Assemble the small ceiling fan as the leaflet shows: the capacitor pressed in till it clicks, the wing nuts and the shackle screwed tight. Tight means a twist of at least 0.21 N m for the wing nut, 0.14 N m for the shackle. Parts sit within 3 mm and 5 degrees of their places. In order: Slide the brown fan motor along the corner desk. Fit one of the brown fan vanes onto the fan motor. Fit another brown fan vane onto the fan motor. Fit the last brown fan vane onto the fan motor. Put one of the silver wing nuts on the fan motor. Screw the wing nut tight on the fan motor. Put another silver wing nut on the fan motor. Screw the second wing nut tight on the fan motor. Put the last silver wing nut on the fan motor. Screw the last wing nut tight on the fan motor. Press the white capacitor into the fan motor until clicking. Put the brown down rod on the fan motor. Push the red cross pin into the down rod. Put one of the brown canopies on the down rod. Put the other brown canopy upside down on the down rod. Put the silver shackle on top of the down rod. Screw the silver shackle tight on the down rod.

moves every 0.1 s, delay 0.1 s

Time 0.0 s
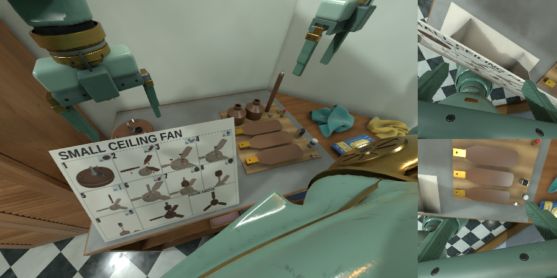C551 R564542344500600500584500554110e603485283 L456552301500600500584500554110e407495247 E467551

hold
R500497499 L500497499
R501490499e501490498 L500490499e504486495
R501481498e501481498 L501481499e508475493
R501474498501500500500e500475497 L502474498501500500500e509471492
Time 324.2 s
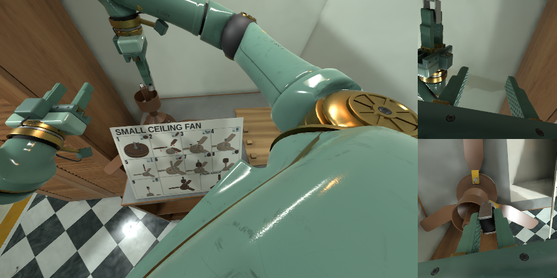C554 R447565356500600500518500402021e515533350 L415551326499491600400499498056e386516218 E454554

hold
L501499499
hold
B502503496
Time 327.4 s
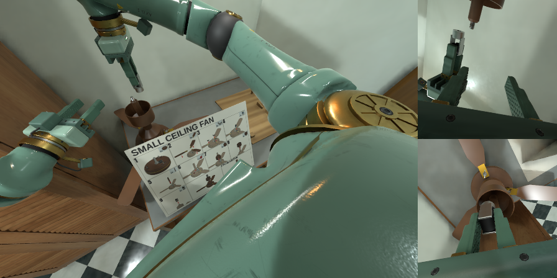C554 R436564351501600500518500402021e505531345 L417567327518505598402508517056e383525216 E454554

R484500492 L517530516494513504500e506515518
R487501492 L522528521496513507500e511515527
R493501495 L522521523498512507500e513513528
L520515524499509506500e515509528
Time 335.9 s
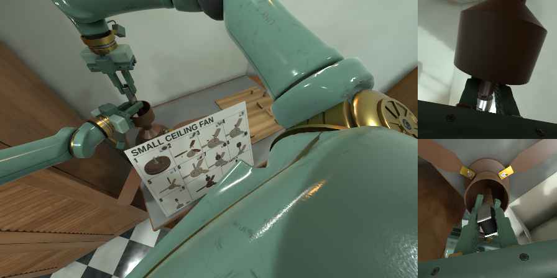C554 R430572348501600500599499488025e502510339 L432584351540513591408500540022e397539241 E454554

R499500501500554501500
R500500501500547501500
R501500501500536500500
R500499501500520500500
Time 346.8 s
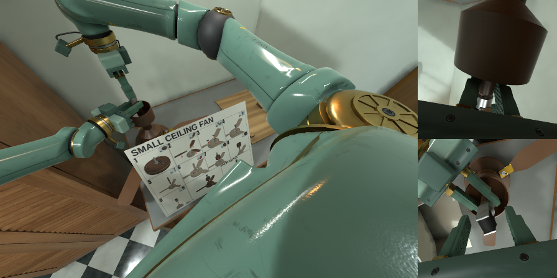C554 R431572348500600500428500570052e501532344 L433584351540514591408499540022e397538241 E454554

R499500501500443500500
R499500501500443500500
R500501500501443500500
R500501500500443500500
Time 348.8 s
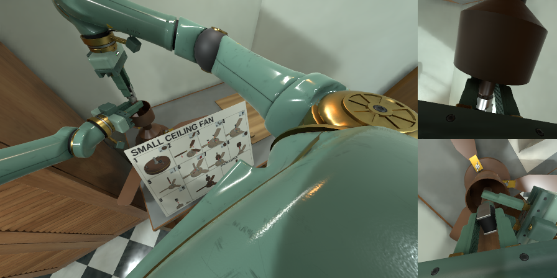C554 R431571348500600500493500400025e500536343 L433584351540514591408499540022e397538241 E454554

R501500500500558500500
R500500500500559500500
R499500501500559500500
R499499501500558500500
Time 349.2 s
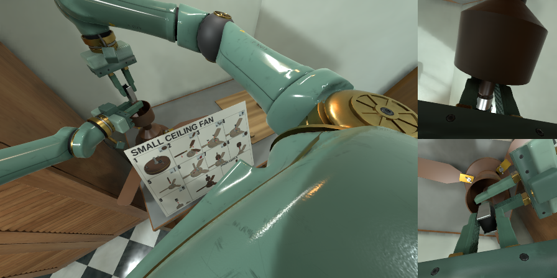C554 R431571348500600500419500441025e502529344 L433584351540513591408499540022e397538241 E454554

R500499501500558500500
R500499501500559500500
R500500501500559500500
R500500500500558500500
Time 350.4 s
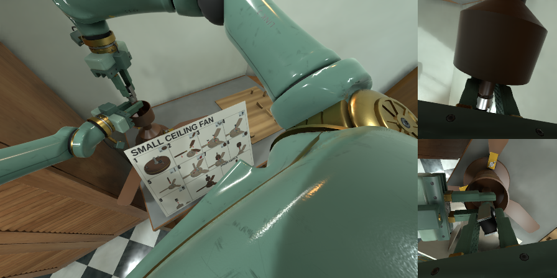C554 R431572348500600500539500592025e502510340 L433584351539514591408499540022e397538241 E454554

R501500501500558500500e501499500
R501500500500559500500e499502501
R500500500500559500500e500501500
R499500500500558500500e501499499
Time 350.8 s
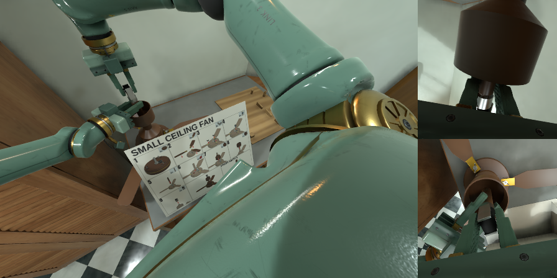C554 R431572348500600500595500530025e502510339 L433584351540514591408499540022e397538241 E454554

R500500500500558500500e499498499
R500500500500553500500
R500500500500544500500
R499499500500530500500
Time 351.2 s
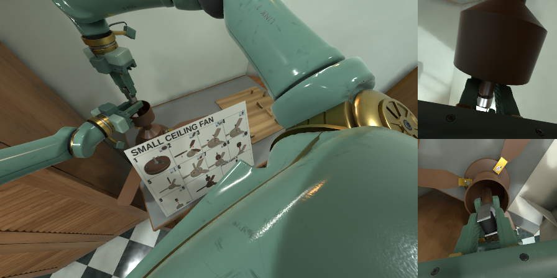C554 R431572348501600500588499452025e502508338 L433583351540513591408499540022e397538241 E454554

R499499500500514501500
R500500501
hold
R500500501
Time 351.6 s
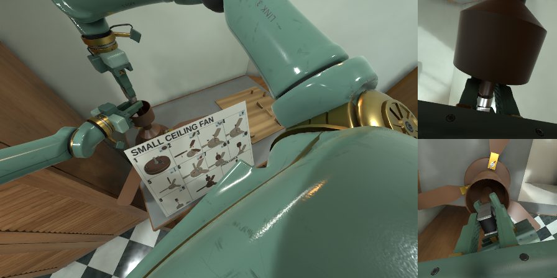C554 R431571348500600500577500436025e502507338 L433584351539513591408499540022e397538241 E454554

R500500501500500500528
hold
hold
hold
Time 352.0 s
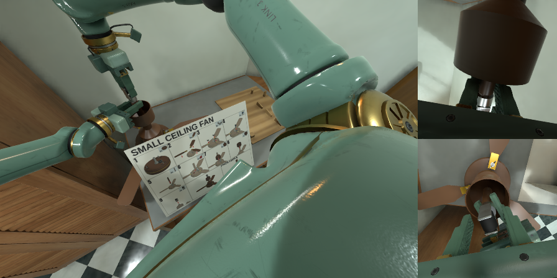C554 R431571348500600500577500436053e502507338 L433584351539513591408499540022e397538241 E454554

R500500500500492500500
R499500500500478500500
R500500500500463500500
R500500500500451500500
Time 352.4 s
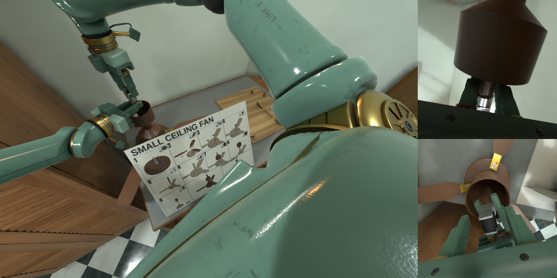C554 R430571348500600500589500454053e502509339 L433584351539513591408499540022e397538241 E454554

R500500499500444500500
R500500500500441499500
R500500500500441499500
R500501500500441500500
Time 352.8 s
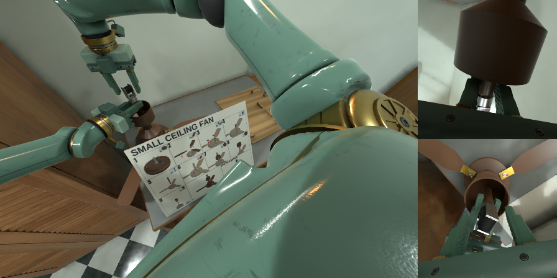C554 R431571348500600500594500535053e503516342 L433584351540514591408499540022e397538241 E454554

R500501500500441500500
R500501501500442500500
R500501501500442500500
R500501500500442500500
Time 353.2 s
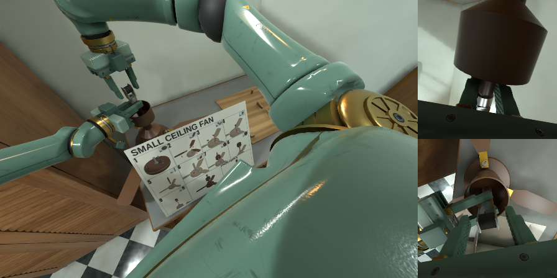C554 R431571348500600500534500594053e503523344 L433584351540514591408499540022e397538241 E454554

R500501500500441500500
R500500500500441500500
R500500501500446500500
R501499501500456500500
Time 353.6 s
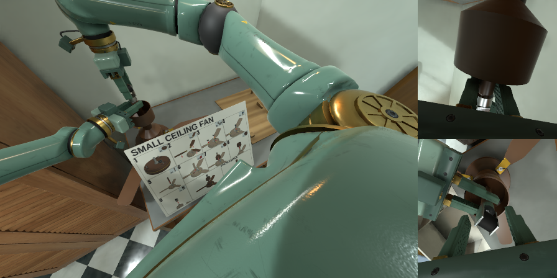C554 R431571348500600500450500587053e502529344 L433584351540514591408499540022e397538241 E454554

R501500501501471500472
R500500500501487500500
hold
hold
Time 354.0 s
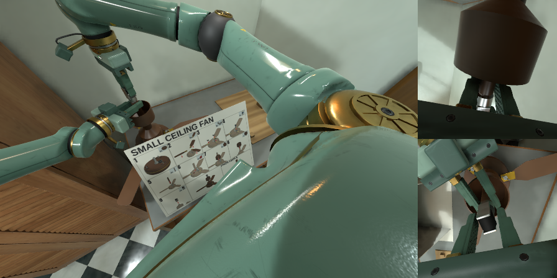C554 R431571348500600500423500564025e502531344 L433584351539514591408499540022e397538241 E454554

R500500501500506500500
R500500501500515500500
R500500501500522500500
R500500500500523500500
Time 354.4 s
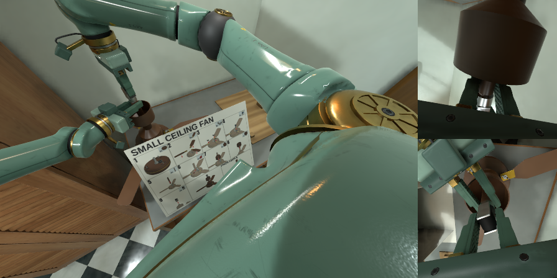C554 R431571348500600500433500574025e502530344 L433584351539514591408500540022e397538241 E454554

R500500500500522500500
R499500500500521500500
R499500500500521500500
R499500500500520501500
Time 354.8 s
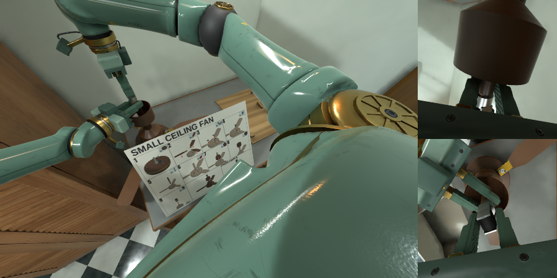C554 R431572348500600500460500592026e502527344 L432584351539513591408500540022e397538241 E454554

R500500501500520501500
R500500501500520500500
R500500501500516500500
R499500501500508500500
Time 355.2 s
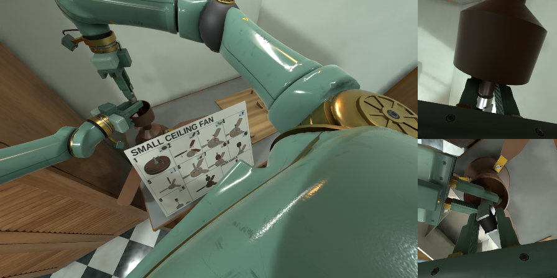C554 R431572348500600500488500599027e503525344 L432584351540514591408500540022e397538241 E454554

hold
hold
R500500501500500500525
hold
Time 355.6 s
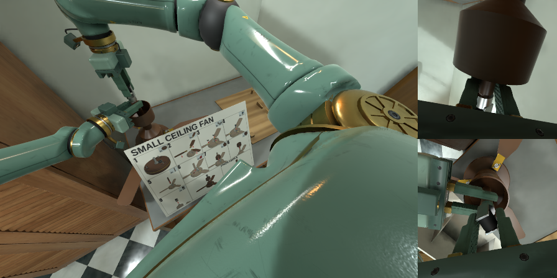C554 R431572348500600500492500600027e503525344 L432584351540514591408500540022e397538241 E454554

hold
hold
R499498500
R500490499
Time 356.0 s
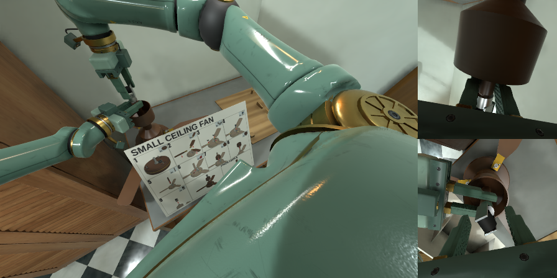C554 R431571348500600500492500600052e503525344 L433584351540514591408499540022e397538241 E454554

R500479500 L500506499499500500534
R502471502
R506468504
R519475510 L501499500
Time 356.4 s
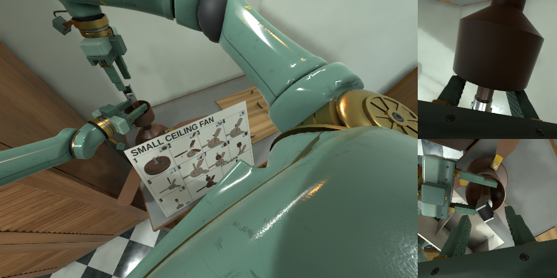C554 R432560348500600500492500600052e503518342 L433585351540514591408500540056e397539240 E454554

R532486518
R540493523
R544495524 L500499499
R545495523 L496498489499500500500
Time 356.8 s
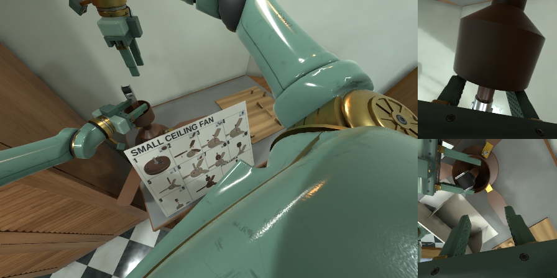C554 R448556357500600500492500600052e518517348 L433585351540514591408500540056e397539240 E454554

R544495523 L493496478
R535495519 L489494471
R524496512 L487492469500499500500
R512498505 L483485469500497498500e481486470
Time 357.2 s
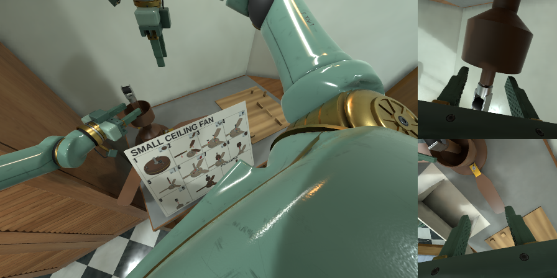C554 R462554365500600500492500600052e531517351 L428583340538515591408500539056e390535231 E454554

L480477471501494497500e483483469
R501500500 L479472474502492496500e485483468
L480470477502492495500e488482470
L483474481501493495500
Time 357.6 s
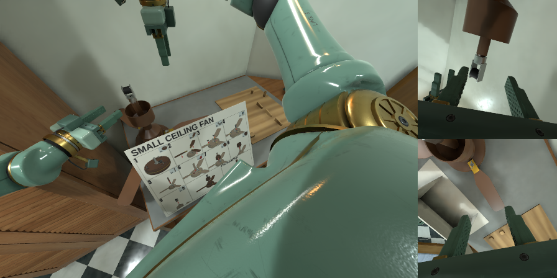C554 R463554366500600500492500600052e532517351 L419572329529512595404505529056e383528218 E454554

L488480487501494496500
L494489493
hold
hold
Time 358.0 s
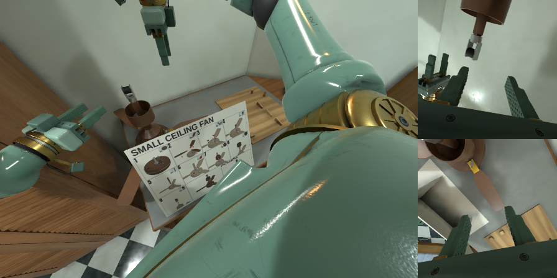C554 R463554366500600500492500600052e532517351 L416567325525510596403508524056e382525213 E454554

hold
hold
L500499499
R501499499
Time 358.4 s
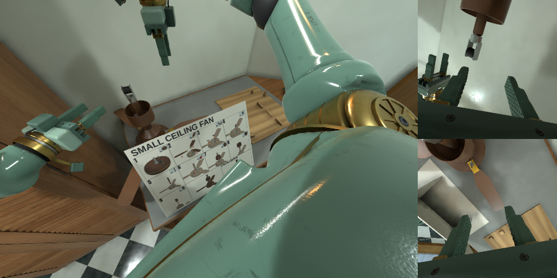C554 R463554366500600500492500600052e532517351 L416567325525510596403508524056e382525213 E454554

hold
R501499499
hold
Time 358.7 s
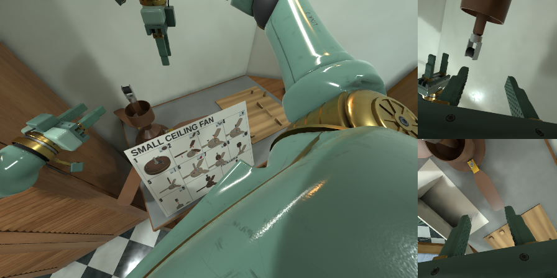C554 R464554366500600500492500600052e532517351 L416567325525510596403508524056e382525212 E454554

hold
hold
hold
hold
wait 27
done
